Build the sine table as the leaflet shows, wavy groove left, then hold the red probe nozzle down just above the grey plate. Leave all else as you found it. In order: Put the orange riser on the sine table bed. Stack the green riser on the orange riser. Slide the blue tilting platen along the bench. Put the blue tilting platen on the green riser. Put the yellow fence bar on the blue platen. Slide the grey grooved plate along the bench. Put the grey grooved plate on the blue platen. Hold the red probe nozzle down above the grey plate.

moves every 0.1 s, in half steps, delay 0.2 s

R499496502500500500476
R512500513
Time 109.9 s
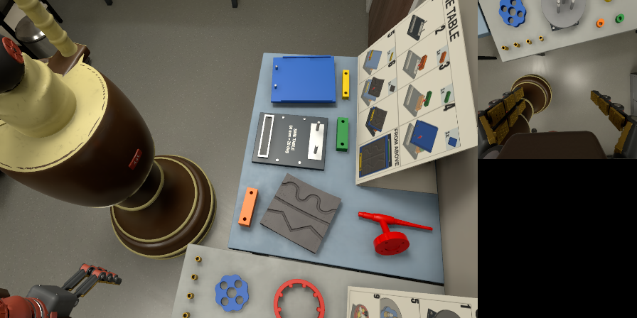C565 R411660246500600500464500407132e382515312

R530506529500498500500
R553512550
R569512562500496500500
R579514570
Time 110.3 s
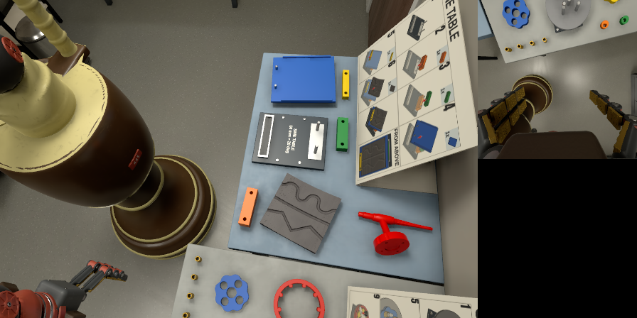C565 R415662249500600500464500407126e384515313

R581514571499496497500
R581516571499496497500
R581516571501496498500
R581520571501496498500
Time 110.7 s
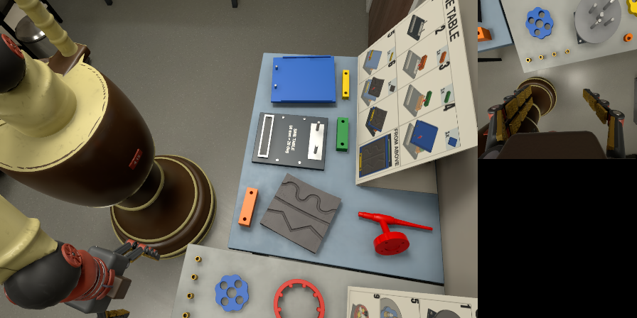C565 R431665262500600499466499406108e391516317

R583520570501496498500
R583518570501496498500
R583518570501496498500
R583518570
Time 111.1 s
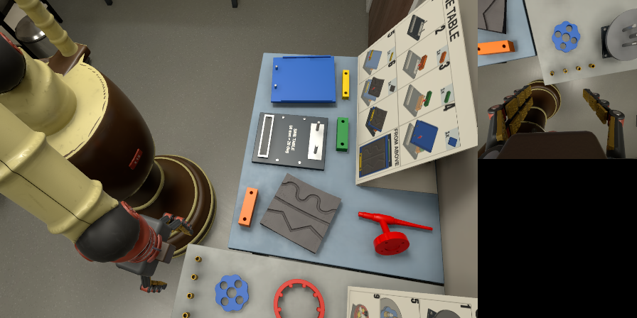C565 R445669274500600499468499405108e400518321

R581518571502496496500
R582516571502496496500
R581516571501496498500
R582518569501496498500
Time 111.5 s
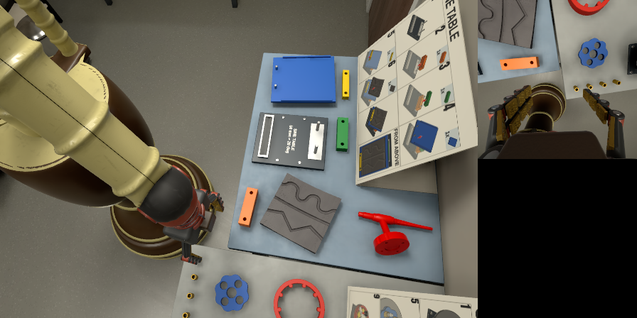C565 R462673288500600499471499404108e411521326

R580518568501496498500
R566528556
R544540536
R519538516
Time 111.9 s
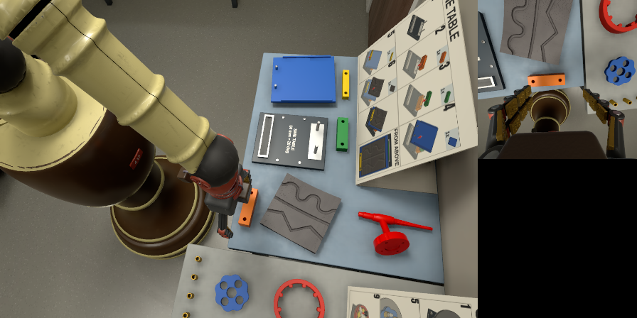C565 R480678303500600499473499404108e421526332

R504520505
R498502499
R496496500501498498500
hold
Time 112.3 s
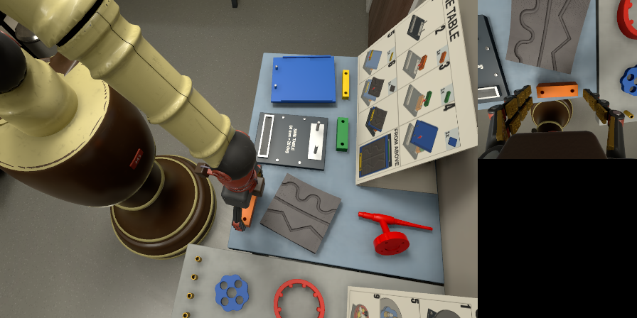C565 R485684307500600499473499404108e428531333

R498498499
R498502499
R498514499
R496528498
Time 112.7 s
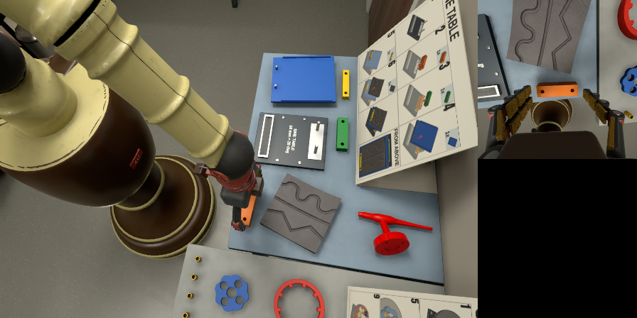C565 R485684307500600499474499403108e427531333

R496536498
R498532499501500498500
R499518502
hold
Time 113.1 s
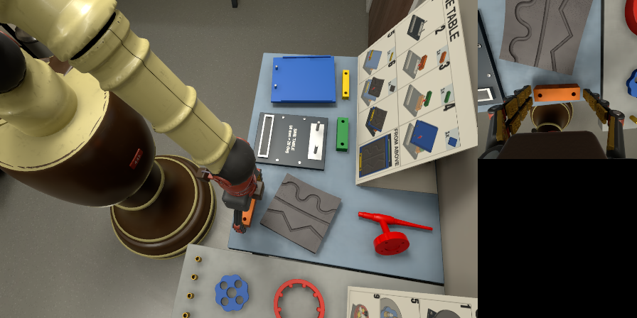C565 R485690306500600499474500403108e430534331

R498496499
R496496498500500500477
hold
hold
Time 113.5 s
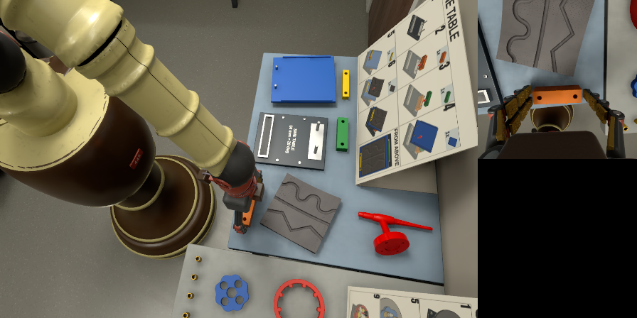C565 R484692307501600500474500403108e431535331

hold
hold
hold
hold
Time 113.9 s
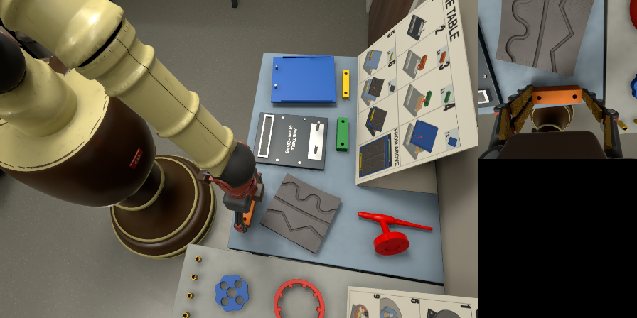C565 R484692306501600500474500403099e431536330

hold
R501490503
R507464508
R521440520
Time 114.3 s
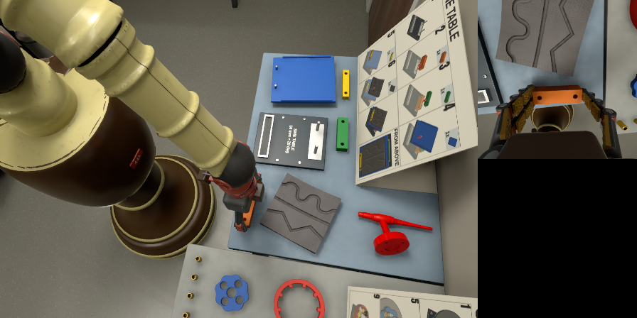C565 R484692306501600500474500403096e431536330

R545442543500498500500
R566462565500496500500
R580476577
R583478579502496501500
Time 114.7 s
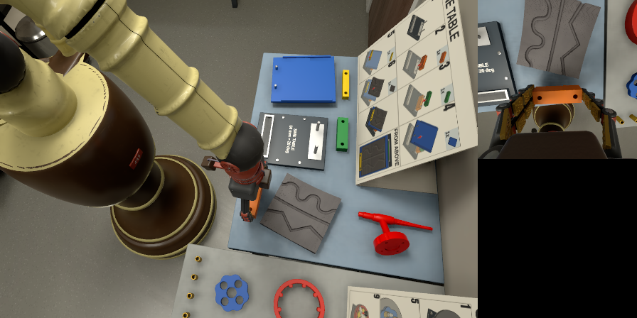C565 R489684310501600500475500403096e429531335

R579478579503496499500
R578476576501496498500
R578474576501496498500
R578474576501496498500
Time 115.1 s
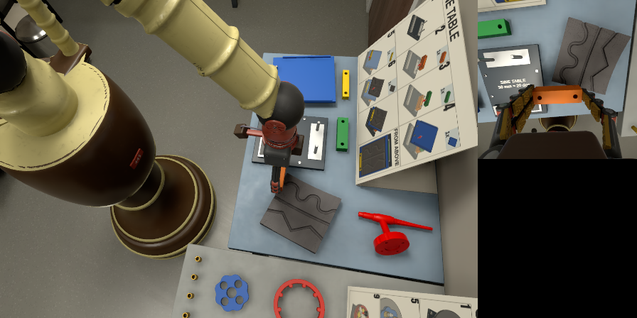C565 R508679328500600499478499403096e436533344

R579476574501496498500
R574480571
R562492559503498499500
R543504544
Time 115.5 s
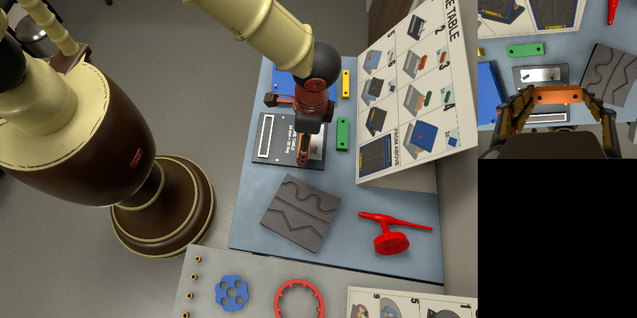C565 R524675343500600499480499402096e443537352

R520506522501498498500
hold
hold
hold
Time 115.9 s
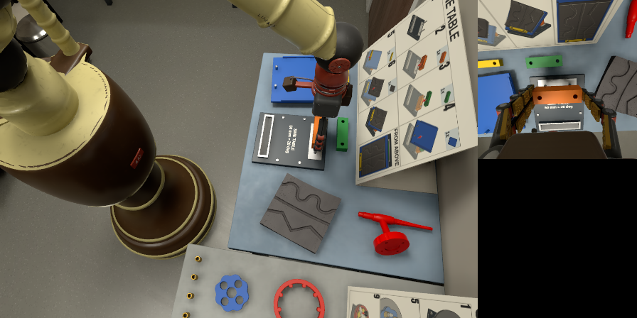C565 R532676351500600500481500402096e448542357

hold
hold
hold
R496494498
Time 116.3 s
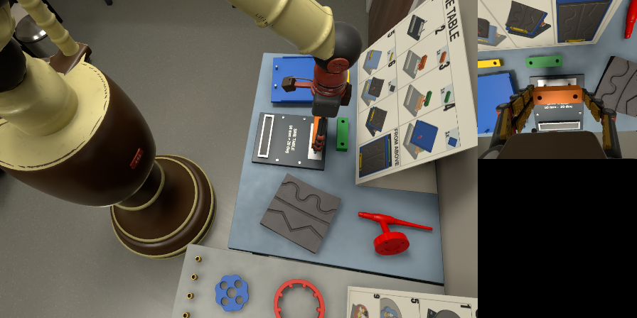C565 R532676351500600500481500402096e448542357

hold
hold
hold
hold
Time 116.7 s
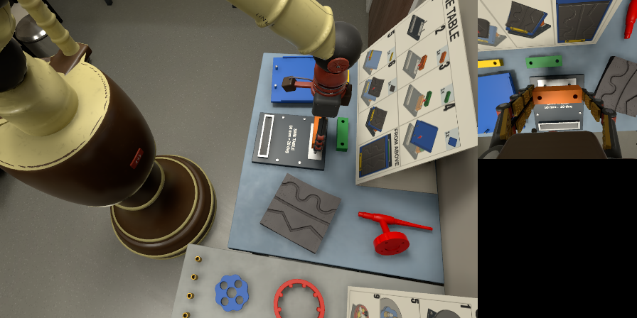C565 R532676351500600500481500402096e448542357

R496500500
R496504500
R495508502
R497506501
R497506501
R498504499
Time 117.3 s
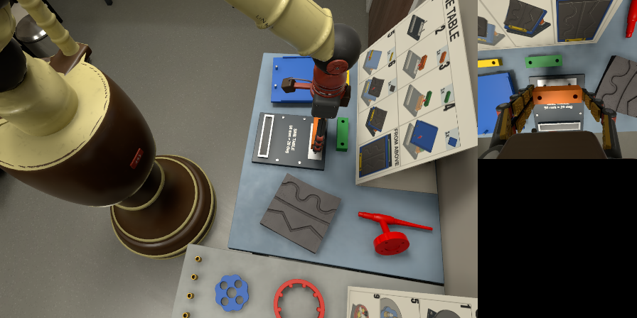C565 R531677351500600500481500402096e448543357

R496502498503498499500
hold
R496496498500500500500
hold
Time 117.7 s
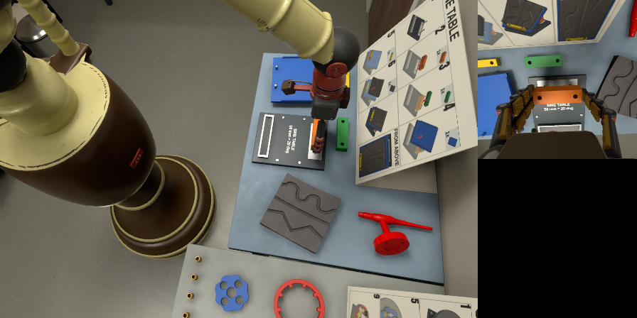C565 R532679351500600500481500402096e449544357

hold
hold
hold
hold
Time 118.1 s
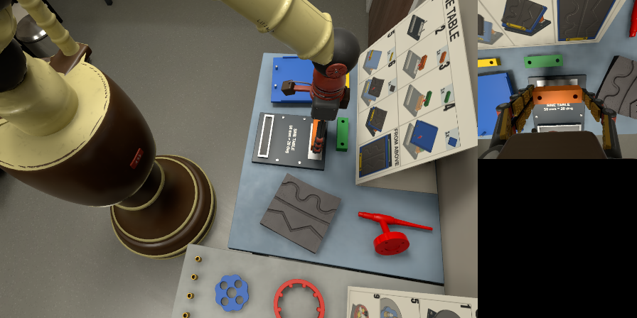C565 R531679351500600500482500402096e449544357

R496494500
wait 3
R496508500
R496520498
R496532498
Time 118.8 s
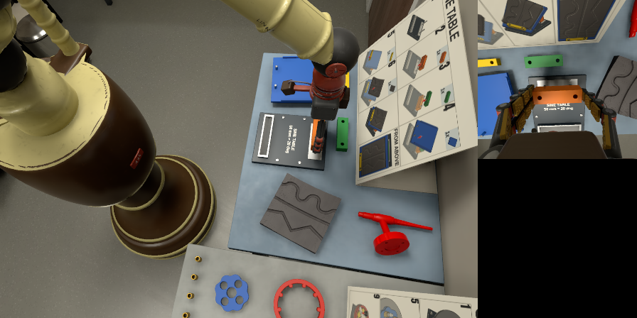C565 R531679351501600500482500402096e449543357

R496532498
R496530500
R496524500
R496514500
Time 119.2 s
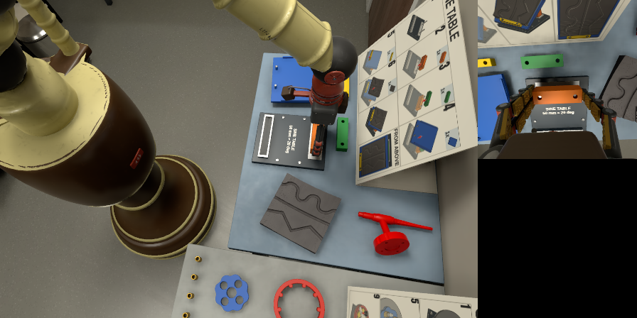C565 R531685351500600500482500402096e451547357

hold
hold
R496498500500500500514
R496498500500500500512
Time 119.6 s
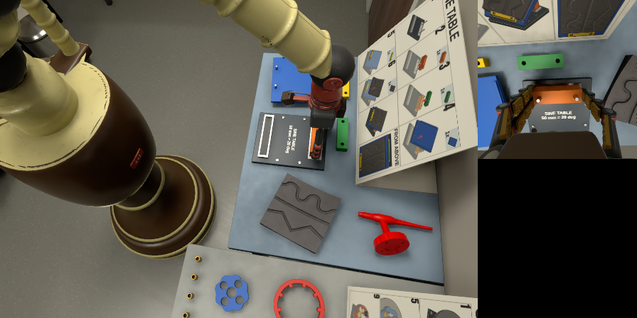C565 R531688351501600500482500402096e452549356

hold
hold
hold
hold
R498492499
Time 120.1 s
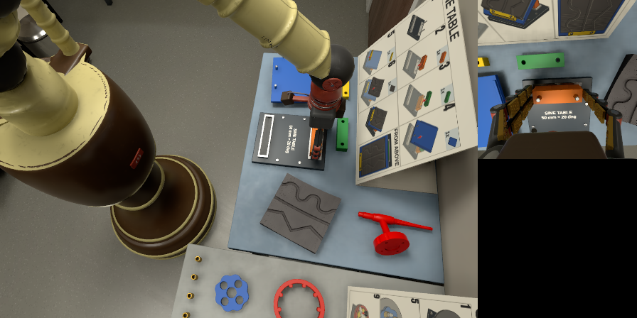C565 R531689351500600500482500402105e452549357

R498474499
R502456501
R520456506
R544472511500498500500
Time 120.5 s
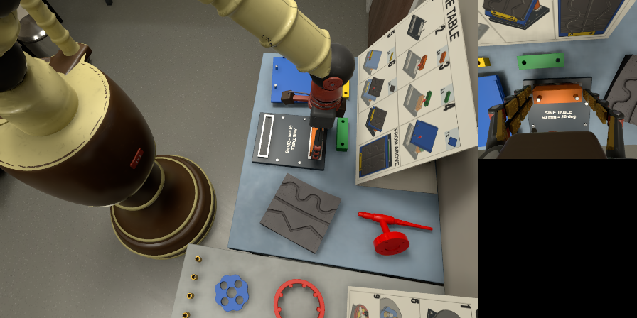C565 R531687351500600500482500402108e451548357

R564496515
R574512518500498500500
R562524516500498500500
R544522511
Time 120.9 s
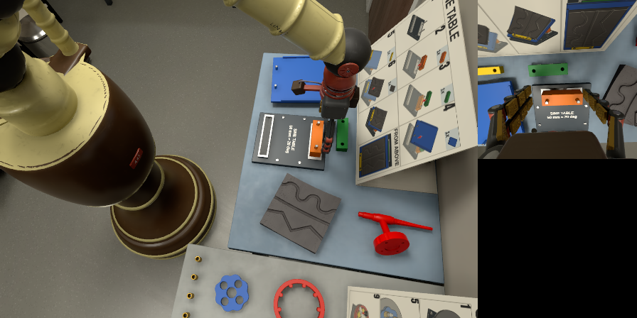C565 R539682353500600500483500402108e454550358

R518514505
hold
hold
hold
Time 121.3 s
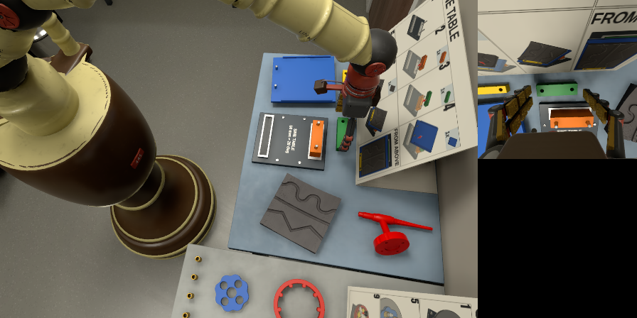C565 R549687356499600500484499401108e460560359

hold
hold
R500496500
hold
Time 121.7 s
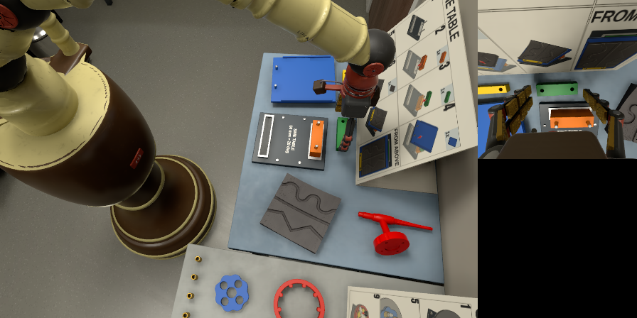C565 R549687356500600500484500401108e460560359

R498496499
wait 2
R498510499
R498524499
R498534499502498501500
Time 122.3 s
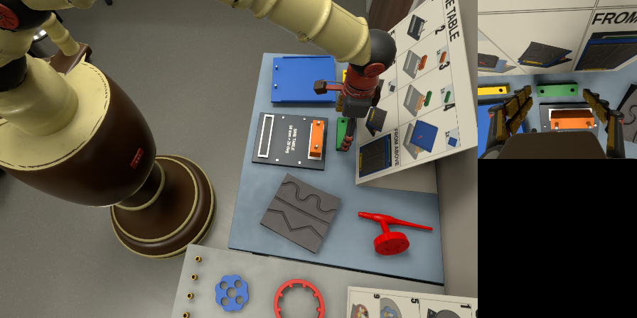C565 R549687356500600500484500401108e460560359

R499528497
R497514496
R496502498499500497500
hold
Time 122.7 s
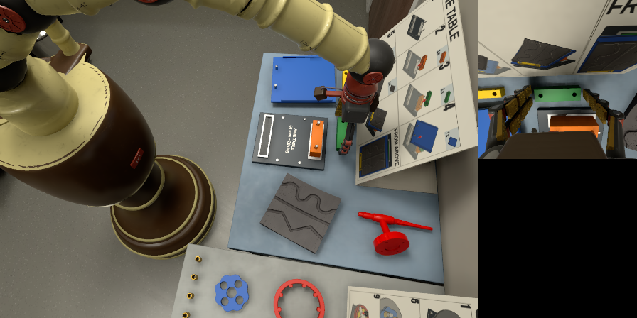C565 R550692356500600500484500401108e462565359

R496494500500500500477
hold
hold
hold
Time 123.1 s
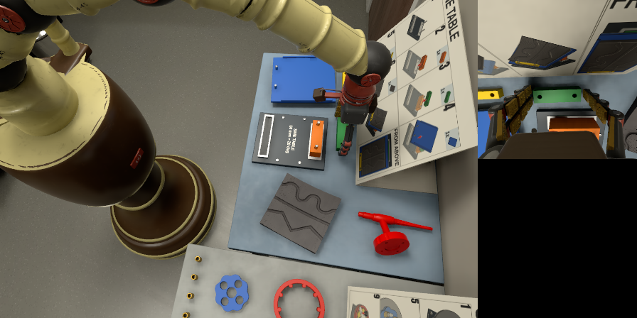C565 R550693356501600500484500401108e462565359

hold
hold
hold
hold
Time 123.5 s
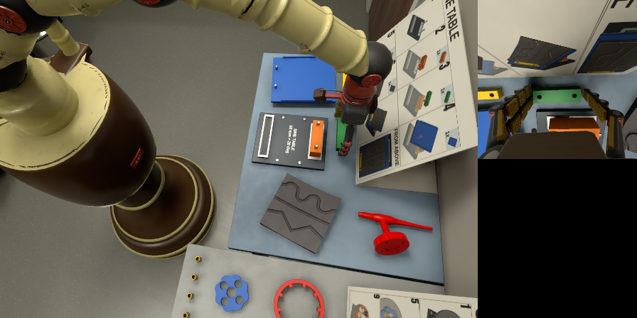C565 R550694356500600500484500401107e462565359

hold
hold
R498492499
R495472497
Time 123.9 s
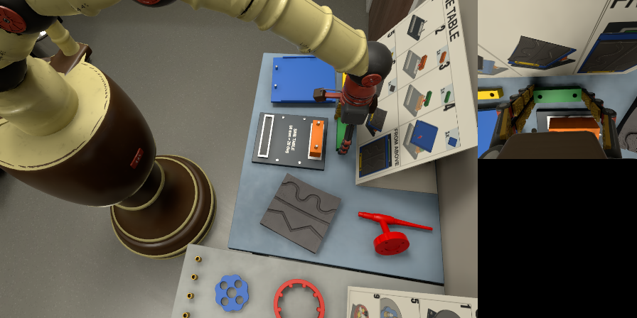C565 R549693356500600500484500401096e462565359

R490446497
R471426492
R450424488500502500500
R431434481500504500500
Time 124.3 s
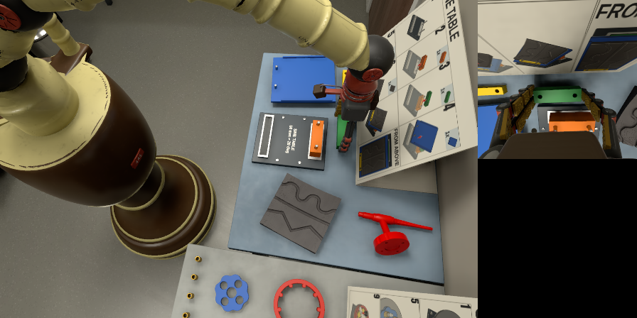C565 R549687355500600500484500401096e460561359

R426450478
R436478481
R454500488
R476508494499502502500
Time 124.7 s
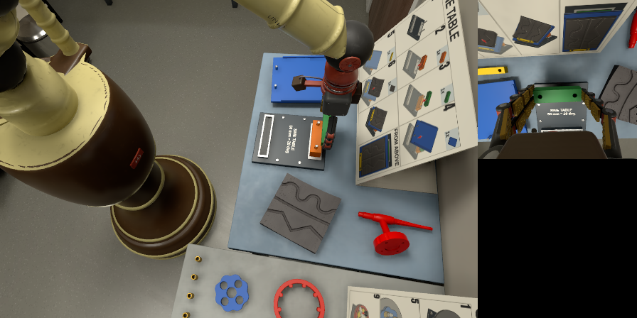C565 R536676352501600500483500402096e451546357

R490502497
hold
hold
hold
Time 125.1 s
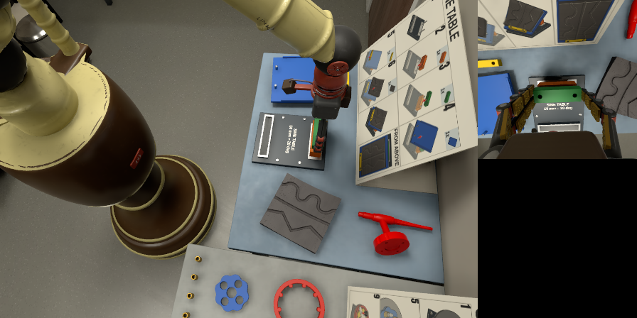C565 R532677351500600500482500402096e448543357

hold
R496496498
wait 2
R497500501
R496504503
R496506503
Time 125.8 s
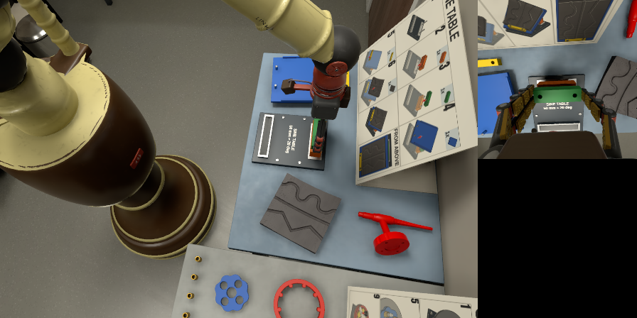C565 R531677351500600500482500402096e448543357

R497506501
R498506499
R496506498
hold
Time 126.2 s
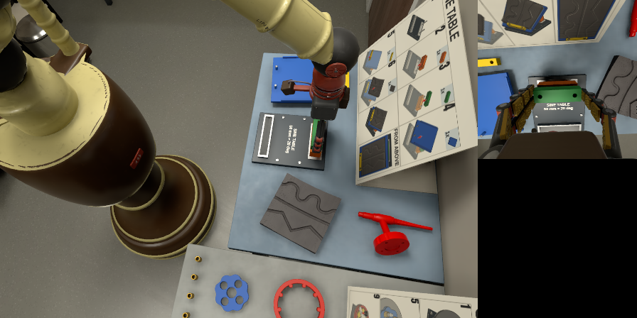C565 R531679351500600500482500402096e449544357

hold
hold
R498502499
R498508499
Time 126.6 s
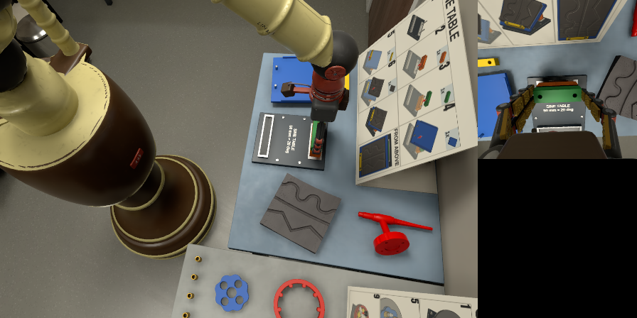C565 R531680351501600500482500402096e449545357

R498508499
hold
hold
hold
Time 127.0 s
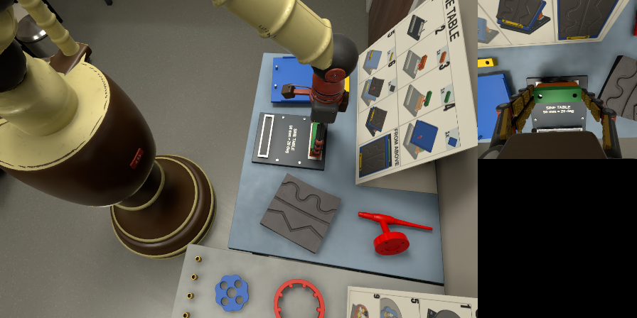C565 R532682351500600500482500402096e450546357

R497498501500500500514
R497498501500500500512
hold
hold
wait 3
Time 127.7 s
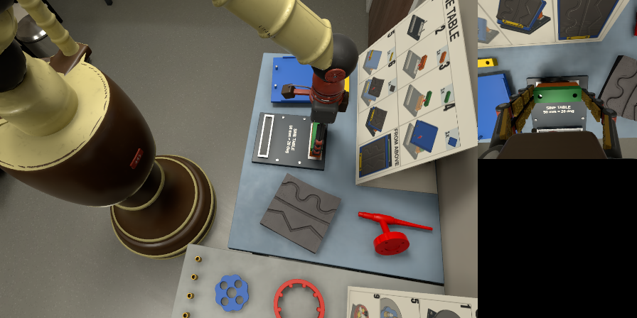C565 R531682351500600500482500402098e450546357

hold
R496482498
R496456503
R488446523500500500485
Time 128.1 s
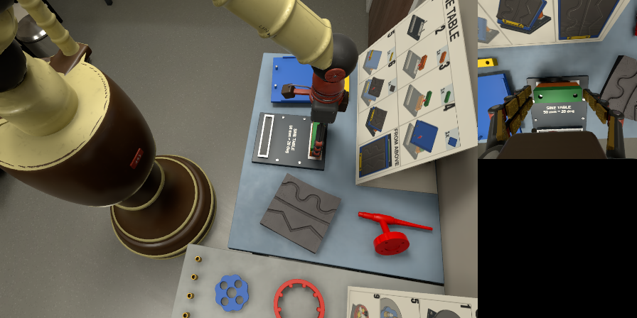C565 R531682351500600500482500402108e450546357

R473462558
R460488587
R456498599
R456500599
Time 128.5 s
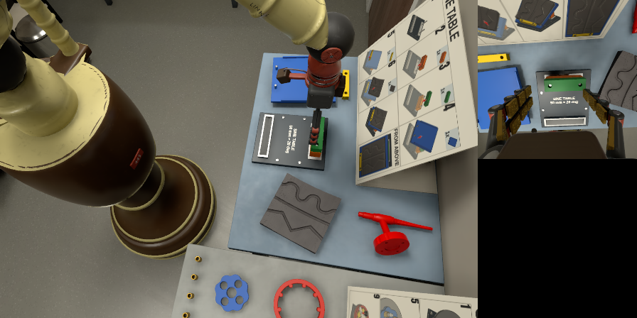C565 R528675359500600500482500402107e446540360

R453502595502502501500
R453500595
R453500595
R456500599
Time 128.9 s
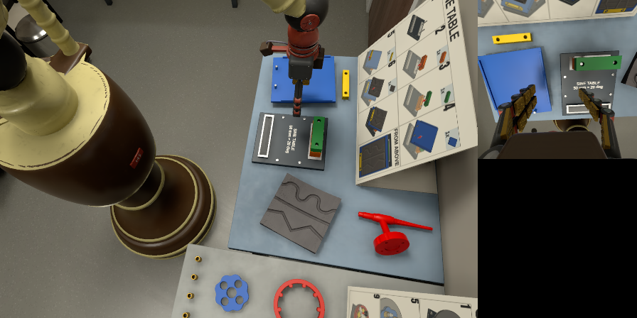C565 R520676379500600499481499402093e442536370

R454500598
R463508585
R472524560
R482530531
